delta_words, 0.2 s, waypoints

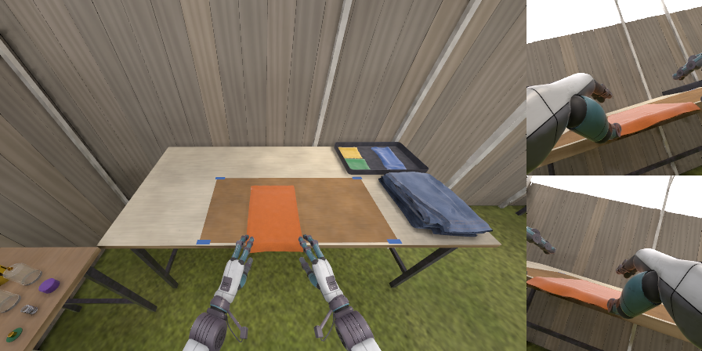R 161 724 303, -39 58 72, 0 -78 63, 69, tips 22 51 152, 31 138 150, 6 143 152. L -56 722 300, 39 58 72, 0 78 -63, 70, tips 22 -50 152, 31 -139 150, 6 -143 153. Base. Head 0 42. Camera 1550, 0 67 74, 100 0 0

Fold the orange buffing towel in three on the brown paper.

R down 24 away 2 tipaway 3 tipleft 1 open 1t500500500i500502499m500500500 L left 1 down 24 away 2 tipaway 3 open 1t500500500i500498499m500500500 B500500500 E500500
